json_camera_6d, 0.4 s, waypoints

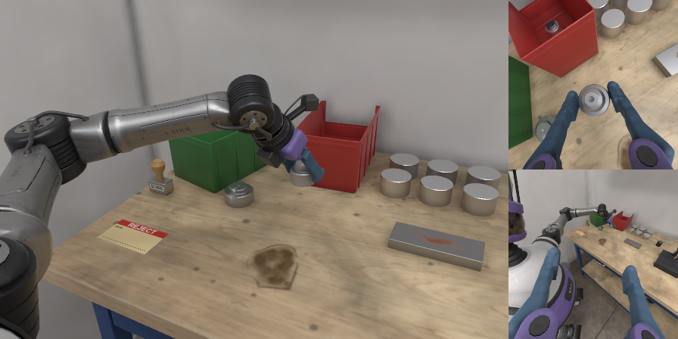R 100 58 30, -24 -8 97, 96 12 25, 100. L 93 -2 835, 47 47 74, 71 29 -64, 46. Camera 492, -4 -89 -46
{"right": {"position": [0.100, 0.058, 0.030], "rotation": [0.137, -0.989, -0.047, 0.961, 0.121, 0.250], "gripper": 0.100}, "left": {"position": [0.093, -0.002, 0.835], "rotation": [0.520, -0.832, 0.196, 0.710, 0.294, -0.640], "gripper": 0.046}}

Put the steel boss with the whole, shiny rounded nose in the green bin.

{"right": {"position": [0.100, 0.058, 0.029], "rotation": [0.137, -0.989, -0.047, 0.961, 0.121, 0.250], "gripper": 0.100}, "left": {"position": [0.015, -0.098, 0.912], "rotation": [0.499, -0.840, 0.214, 0.736, 0.281, -0.615], "gripper": 0.037}}
